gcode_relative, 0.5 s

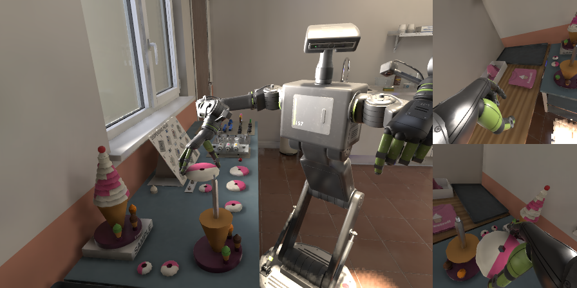R 544 -159 260, 14 32 -94, 95 -32 4, 96, tips 15 -15 121, 23 119 118, 4 110 124, -13 105 121, -28 102 104. L 472 353 412, -1 -17 -98, -100 7 0, 27, tips 15 -18 124, 15 -76 125, 6 -43 74, -10 -41 66, -22 -39 60. Base. Camera 1046 465 648, -64 -69 -35, -72 69 -4

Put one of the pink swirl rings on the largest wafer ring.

T1 G91 G1 X17.8 Y34.2 Z49.9 A-0.1 B0.1 C-21.3 S95.6
T2 G91 G1 X0.1 Y1.0 Z-0.3 A0.0 B0.0 C0.0 S26.8
